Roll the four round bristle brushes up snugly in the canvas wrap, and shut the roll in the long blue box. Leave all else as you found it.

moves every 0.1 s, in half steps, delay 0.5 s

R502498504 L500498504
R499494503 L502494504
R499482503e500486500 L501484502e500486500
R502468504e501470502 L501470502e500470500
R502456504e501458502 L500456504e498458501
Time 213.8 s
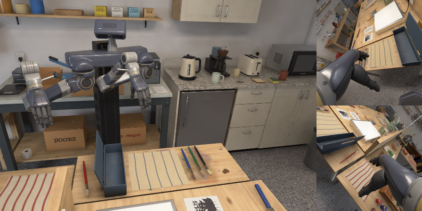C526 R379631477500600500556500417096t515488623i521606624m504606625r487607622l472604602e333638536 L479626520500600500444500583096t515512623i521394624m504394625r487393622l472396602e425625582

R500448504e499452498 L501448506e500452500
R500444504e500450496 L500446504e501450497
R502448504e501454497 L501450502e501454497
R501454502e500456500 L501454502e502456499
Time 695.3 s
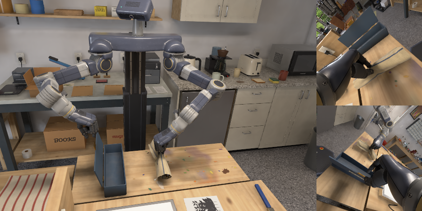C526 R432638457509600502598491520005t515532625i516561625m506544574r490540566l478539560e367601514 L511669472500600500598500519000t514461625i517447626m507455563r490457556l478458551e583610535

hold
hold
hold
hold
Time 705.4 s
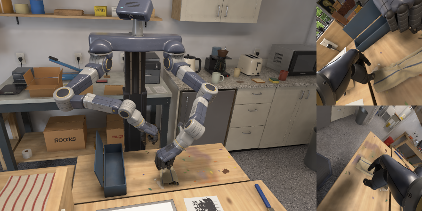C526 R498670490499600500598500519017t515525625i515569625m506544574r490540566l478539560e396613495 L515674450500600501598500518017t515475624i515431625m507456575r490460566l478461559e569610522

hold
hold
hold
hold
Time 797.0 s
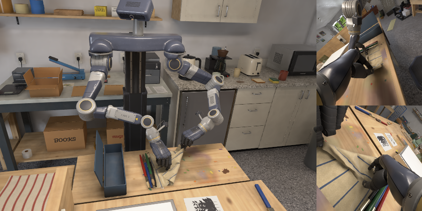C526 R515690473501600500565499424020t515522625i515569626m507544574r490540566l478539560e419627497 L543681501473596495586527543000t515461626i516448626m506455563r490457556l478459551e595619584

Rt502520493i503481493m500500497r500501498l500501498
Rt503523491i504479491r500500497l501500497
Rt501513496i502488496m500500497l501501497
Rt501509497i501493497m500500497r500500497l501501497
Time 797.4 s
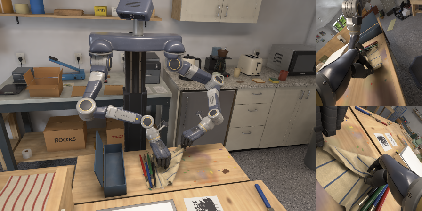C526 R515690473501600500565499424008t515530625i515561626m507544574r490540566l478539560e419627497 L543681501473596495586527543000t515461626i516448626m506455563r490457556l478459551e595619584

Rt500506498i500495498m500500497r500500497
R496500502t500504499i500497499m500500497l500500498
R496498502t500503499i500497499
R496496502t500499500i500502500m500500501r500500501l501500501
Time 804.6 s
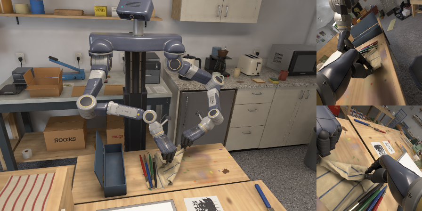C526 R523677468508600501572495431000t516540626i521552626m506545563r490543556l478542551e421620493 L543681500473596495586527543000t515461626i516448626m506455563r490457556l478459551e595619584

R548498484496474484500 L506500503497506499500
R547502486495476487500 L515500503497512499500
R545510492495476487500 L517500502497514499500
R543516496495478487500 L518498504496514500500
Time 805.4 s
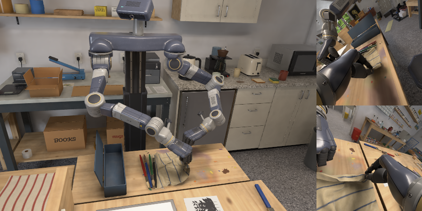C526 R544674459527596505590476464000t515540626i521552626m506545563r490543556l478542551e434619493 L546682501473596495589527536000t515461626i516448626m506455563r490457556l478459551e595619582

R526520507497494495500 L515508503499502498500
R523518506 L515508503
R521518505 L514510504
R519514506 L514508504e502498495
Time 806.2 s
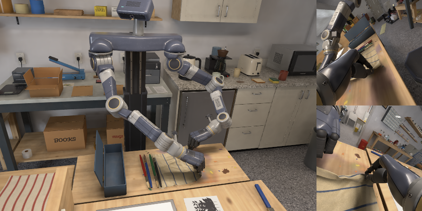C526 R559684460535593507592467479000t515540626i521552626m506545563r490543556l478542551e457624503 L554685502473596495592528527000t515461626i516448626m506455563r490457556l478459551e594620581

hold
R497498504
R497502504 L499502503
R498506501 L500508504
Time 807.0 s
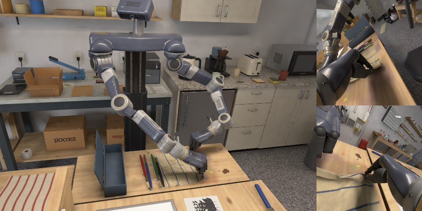C526 R561685460535593507592467479000t515540626i521552626m506545563r490543556l478542551e460623504 L556685502473596495592528527000t515461626i516448626m506455563r490457556l478459551e595620581

R489500501t500498498i496502499m500498508r500499505l501498505 L489500501t501502498i500496499m500501508r500501505l501502505
R488498502t500492499i496509499m500500506r500498506l501498507 L488498499t500507499i499491500m500499508r500502505l501502508
R488498504t502494499i497507499m500500506r500499504l500499506 L490498498t500504499i499492499m500500506r500501504
R488496504t501489500i497513500m500500505r500500502 L491498500t500510500i499489500m500500502
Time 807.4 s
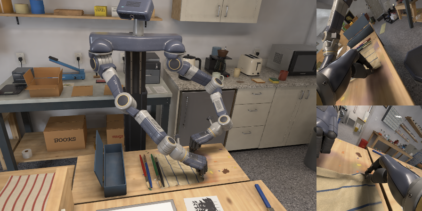C526 R562688460536593507592467479000t515540626i521552626m506545563r490543556l478542551e465622506 L556688503473596495592528527000t515461626i516448626m506455563r490457556l478459551e594621581

R488482502t500494500i498507500m500500502r500500502l500500502 L491488500t500506500m500500501r500500502l500500502
R485460501t500494500i500506500m500500501r500500502 L491468500t500506500m500501501r500500502e510484497
R476444501498496501500t500496500i500504500r500500502e440496464 L489452497t500503500i499497500e514476497
R462438500497494504500r500500502e436484459 L488450495r500500502e512476496
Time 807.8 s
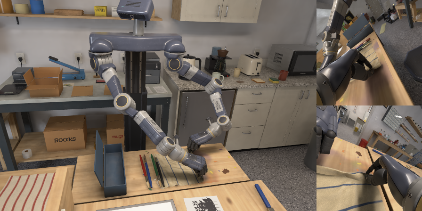C526 R560689459535593507592467479000t514536624i517556625m506544570r490541562l479539556e464623506 L555689503473596495592528527000t515464624i516443625m506455571r490458561l479461557e594622581

R442444501496488509500t500496500i500504500 L482454487t500502500m500500501r500501501
R420458502492478515500r500499501 L472464476i500499500r500501501
R406468502492474520500t500496500i500504500 L465474469r500501501
R403470501492472520500 L461482464
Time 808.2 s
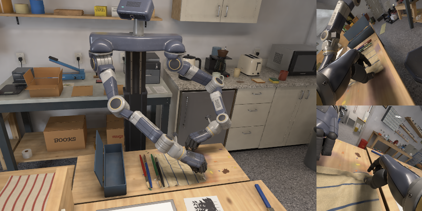C526 R558683459535593506592467479011t515528624i515565625m506544574r490541564l478539559e456625503 L553685502473596495592527527011t515472624i516435625m506456573r490458564l479461560e595621581

R402470502492472520500t500496500i500503500e441472479 L455486462i500499500e499494451
R398470504491474518500e436472482 L450490461501500497500
R395472506492478515500t500497500i500502500e429478490 L445494459501502493500t500502500i500498500
R392474509495482512500e425488499 L439498457500504491500
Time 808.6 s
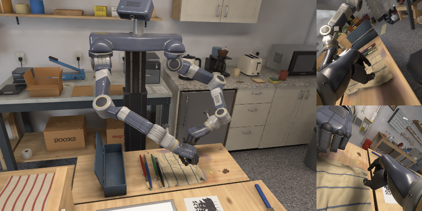C526 R544673459526596505596474492017t515524624i515569625m506544574r490540566l479539559e441622495 L549676498473596495592527527014t515474624i515433625m506456574r490459565l479461560e596616579

R391476512497488508500e419494509 L435502458501504488500t500504500i499496500
R392478514e414500518 L430506458502504483500i500497500
R393480516e415506527 L428508459501506481500t501504500i500496500
R391480517e416506533 L426510458501506481500
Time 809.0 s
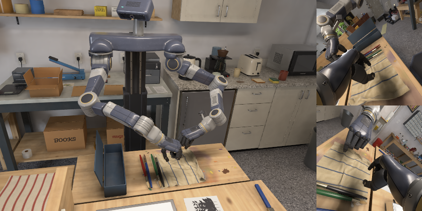C526 R522667459512599502599488511023t515521624i515573625m506544574r490540566l479539559e425617491 L539673489474597496593526527015t515474624i515433625m506456574r490460566l479461560e596615569

R391480517e419502538 L428510457501506481500t500504500i500496500
R394480517 L428508459501506481500
R419484513 L445506468500504487500
R461492507 L472502485
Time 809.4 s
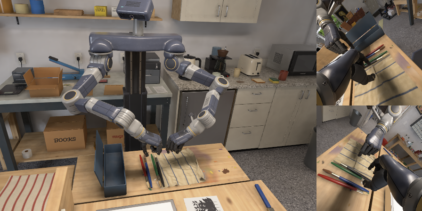C526 R496662462507600501598493518024t515519624i515574625m506544574r490540566l479539559e401616495 L523675478486599499596514523021t515478624i515429625m506456574r490460566l479461560e591610548

hold
hold
L505498504500500500500
hold
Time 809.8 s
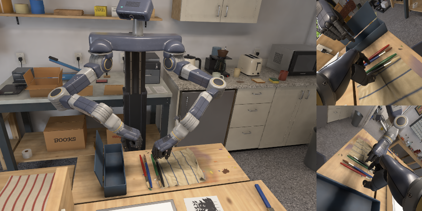C526 R476659465507600501598493518024t515519624i515574625m506544574r490540566l479539559e387617502 L510677470498600501598501519026t515481624i515425625m506456574r490460566l479461560e583606533

hold
L497522499
L498542496
R501498502 L499548498e485524497
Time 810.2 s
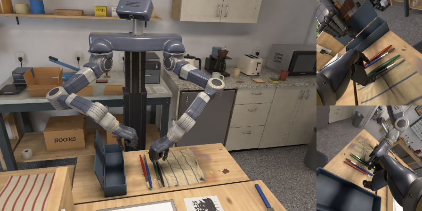C526 R473659466507600501598493518024t515519624i515574625m506544574r490540566l479539559e384617504 L509677469499600500598501519026t515482624i515425625m506456574r490460566l479461560e580606530

L502542499
L500534500
L499524503
L499512503
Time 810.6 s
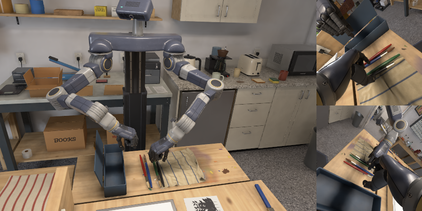C526 R473659466507600501598493518024t515519624i515574625m506544574r490540566l479539559e384617504 L508680469500600500598500519026t515482624i515425625m506456574r490460566l479461560e580607529

L501504502
hold
Lt500495500i500503500
Li500504500
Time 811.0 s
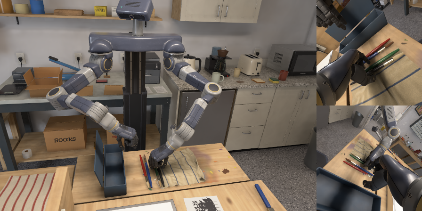C526 R473658465507600501598493518024t515519624i515574625m506544574r490540566l479539559e384617504 L508689468500600501598500519026t515482624i515425625m506456574r490460566l479461560e577612529

Lt500495500
Lt500496500i500504500
Lt500496500i500504500
hold
Lt500497500i500504500
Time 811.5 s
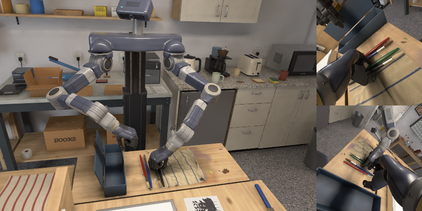C526 R473658465507600501598493518024t515519624i515574625m506544574r490540566l479539559e384617504 L508690468500600500598500519026t515481624i515425625m506456574r490460566l479461560e576613529

Lt500497500i500504500
Lt500496500
Lt500497499l500500499
Lt501492498i501508498m500500497r500500498l500500498
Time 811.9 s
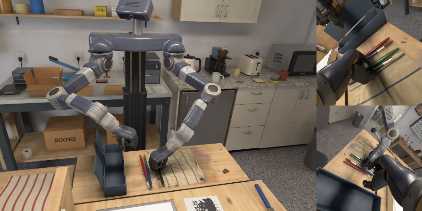C526 R473658465507600501598493518024t515519624i515574625m506544574r490540566l479539559e384617504 L508690468500600500598500519017t515475624i515430625m506456574r490460566l479461560e576613529

Lt501489497i501511497r500500497l501500497
Lm500500497
Lm500500497r500500497l501499497
Lm500500497r500500497
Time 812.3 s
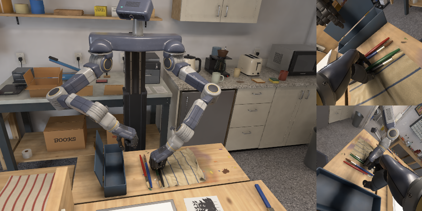C526 R473658465507600501598493518024t515519624i515574625m506544574r490540566l479539559e384617504 L508690468500600500598500519014t515473624i515432626m506456574r490460566l479461560e576613529

Lm500500497l500500498
Lm500500497r500500497l500500498
Lm500500497l500500498
Lm500500497r500499497l500499498
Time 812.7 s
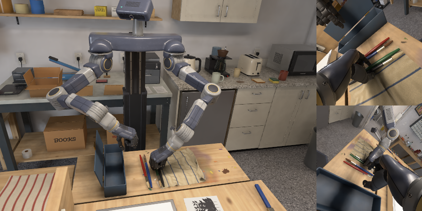C526 R473658465507600501598493518024t515519624i515574625m506544574r490540566l479539559e384617504 L508690468500600500598500519012t515472624i515433625m506456571r490460563l479461557e576613529

Lm500500497l500499498
Lm500500497l500499498
Lm500499498r499499498
Ll500499499
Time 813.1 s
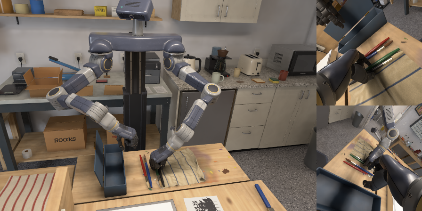C526 R473658465507600501598493518024t515519624i515574625m506544574r490540566l479539559e384617504 L508690468500600500598500519012t515472624i515433625m507456567r490460560l479460554e576613529

Lr499499499
Lr500498499
hold
hold
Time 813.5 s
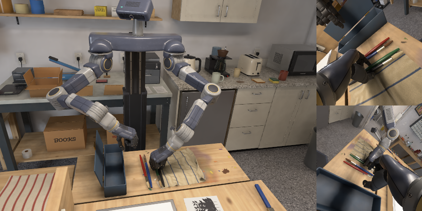C526 R473658465507600501598493518024t515519624i515574625m506544574r490540566l479539559e384617504 L508690468500600500598500519013t515472624i515433625m507456563r490459557l478459552e576613529

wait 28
L501486502
L505476504
L517478507500498500500
L531486511500496500500
L541492513500496500500e522492520
L543496513500496500500e523494522
L545498512500496500500e522498525
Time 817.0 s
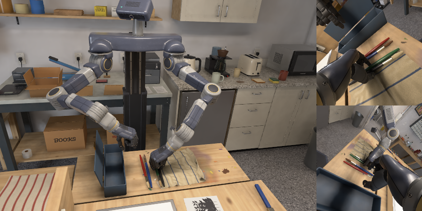C526 R473658465507600501598493518024t515519624i515574625m506544574r490540566l479539559e384617504 L508689468500600500598500519013t515472624i515433625m507455563r490457556l478458551e577612529

L545498512500496500500e520500526
L543498513500496500500e518500525
L544500515500496500500e518500525
L544498515500496500500
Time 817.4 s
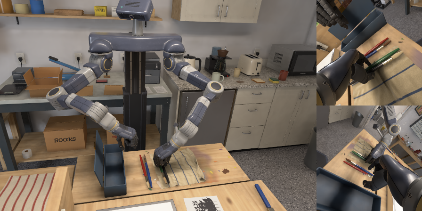C526 R473658466507600501598493518024t515519624i515574625m506544574r490540566l479539559e384617504 L514686470500600500598500521013t515472624i515433625m507455563r490457556l478458551e581611533

L541498513
L524498508500498500500
hold
hold
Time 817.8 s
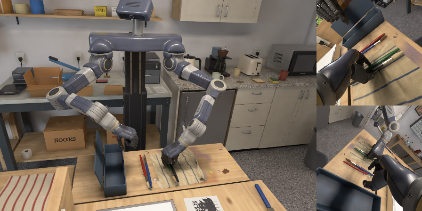C526 R473658465507600501598493518024t515519624i515574625m506544574r490540566l479539559e384617504 L525686472500600500597500524013t515472624i515433625m507455563r490457556l478458551e587610540

hold
hold
hold
hold
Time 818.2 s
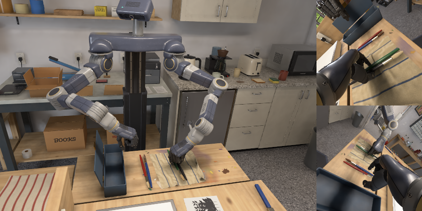C526 R473658466507600501598493518024t515519624i515574625m506544574r490540566l479539559e384617504 L532686474499600500597501526013t515472624i515433625m507455563r490457556l478458551e589611544

hold
hold
hold
hold
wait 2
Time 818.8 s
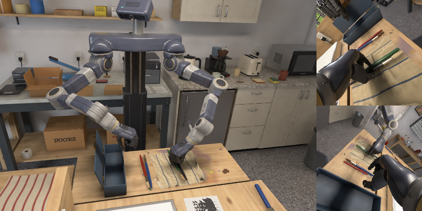C526 R473658466507600501598493518024t515519624i515574625m506544574r490540566l479539559e384617504 L532686474499600500596500526013t515472624i515433625m507455563r490457556l478458551e589611544

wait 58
L501508502
L501518502500502500500
L500518500
R504502503t500499500i499501500 L498514501t500493498i501508498
R520516503499498503500 Lt500498500i500503500
R538530503498498505500t500498500i500502500 Lt500501500i500499500
R548536504498498505500e540502477 L501500502t500502500i500498500
R549538503498498505500t500498500i500502500e542500476 L501496502t500499500i500501500
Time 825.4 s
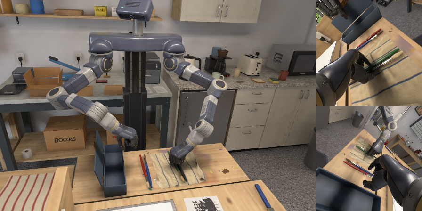C526 R473658466507600501598493518024t515519624i515574625m506544574r490540566l479539559e384617504 L532689474499600500597500526013t515472624i515433625m507455563r490457556l478458551e589612544

R547540503498498505500 L501478502t501500500i500499500
R543540504498498505500 L504458500t500503500i500497500e510474497
R537542505i500501500 L519450488t500507500i500494500m500501505r500502504l501502502
R527544504498500501500 L535452477m500500506l501503503
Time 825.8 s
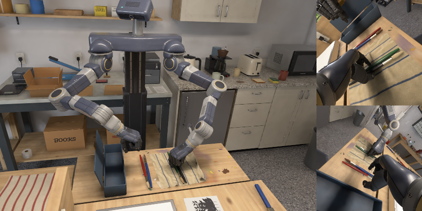C526 R480664466504600501598496520027t515518624i515575625m506544574r490540566l479539559e390618501 L532690474499600500597500525016t515474624i515432625m507455563r490457556l478458551e588613544

R520548503 L549458468m500500506r500502507l500501504
R515548503 L556464461m500500506r500500504l500501503
R514546504 L560466459t500501500r500500503e490480473
R508542503 L557468463m500501504r500500502l500500502
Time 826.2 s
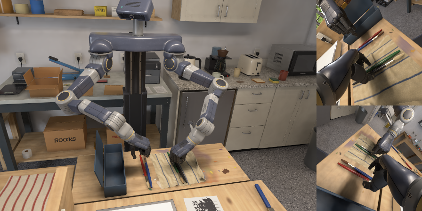C526 R489672466500600500598500521028t515517624i515577625m506544574r490540566l479539559e397619498 L533684473499600500597500525018t515475624i515430625m507455563r490457556l478458551e589610544

R504538503e513510502 L534478478r500500502l500500502
R501528502 L511492494r500500502
R499516503 Lr500500502l501500502
hold
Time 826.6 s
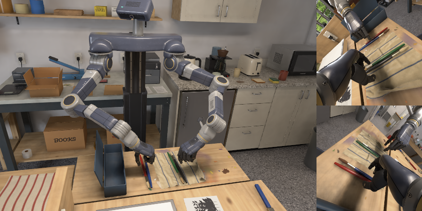C526 R493683466500600500598500521029t515517624i515577625m506544574r490540566l479539559e403623498 L544676465499600500597501526024t515480624i515426626m507456571r490459562l478461555e589607542

Lr500501501l501500502
Lr500501501
Rt500504500i500496500 Ll500500501
Rt500505500
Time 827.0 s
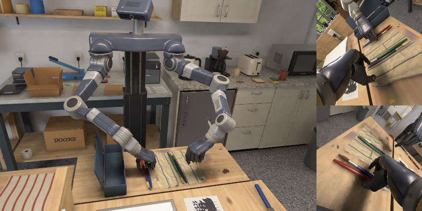C526 R494690466500600500598500521029t515517624i515577625m506544574r490540566l479539559e405626499 L551672461499600500597501526024t515481624i515426626m507457574r490459564l478461557e588604538

Ri500496500
Rt500504500i500496500
Rt500504500i500496500
Ri500496500
Rt500504500i500496500
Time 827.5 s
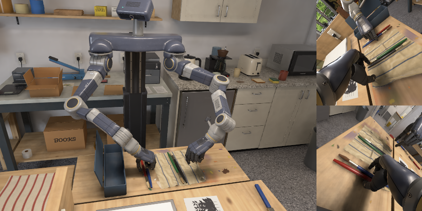C526 R494691466500600500598500521026t515519624i515575625m506544574r490540566l479539559e406626499 L551672461499600500597501526024t515481624i515426626m507457574r490460566l479461560e588604538

Rt500504500i500496500
Rt500504500i500496500
Rt500504500i500495500
Rt500504500i500495500
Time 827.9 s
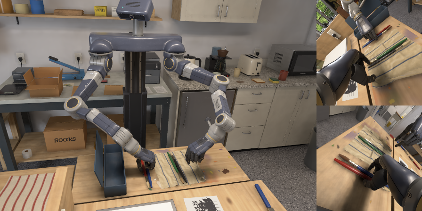C526 R494691466500600500598500521021t515522624i515572625m506544574r490540566l479539559e406626499 L551672461499600500597501526024t515481624i515426626m507457574r490460566l479461560e588604538

Rt501500500i500495500
Rt501503499i501496499
Rt501508498i501492498m500500498r500501498l500500498
Rt501512497i502491497m500500497r500500497l501500497
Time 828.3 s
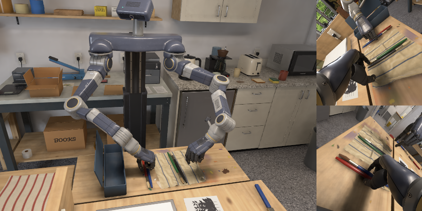C526 R494690466500600500598500521014t515526625i515568626m506544574r490540566l479539559e406626499 L551672461499600500597501526024t515481624i515426626m507457574r490460566l479461560e588604538

Rt500511498m500500497r500500497
Ri501490498m500500497r500500497l501501497
Ri501490498m500500497r500500497
Rm500500497r500500497l501501498
Rm500500497r500500497l500500498
Rm500500497l500500498
